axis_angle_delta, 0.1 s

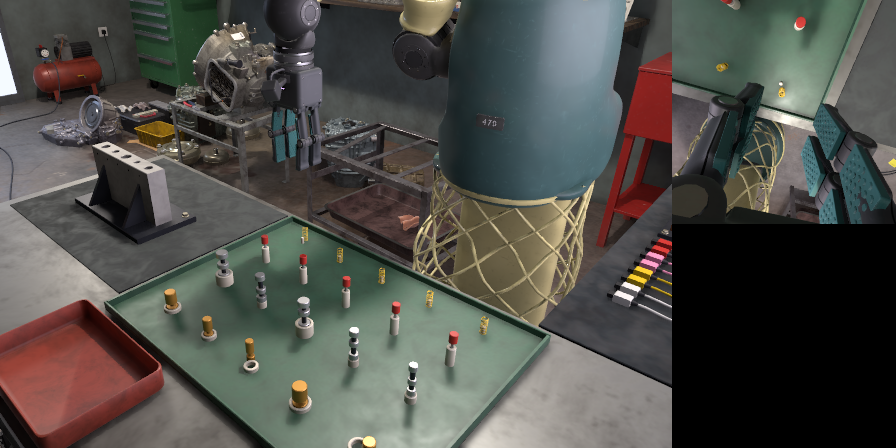R 618 -200 182, 0 0 -100, -16 -99 0, 45. Camera 1323 344 522, -74 -48 -48, -55 84 0

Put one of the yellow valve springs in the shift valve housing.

position: -0.1 0.0 -4.4; rotation: -0.47 -0.84 0.27 0.2; gripper: 3.1
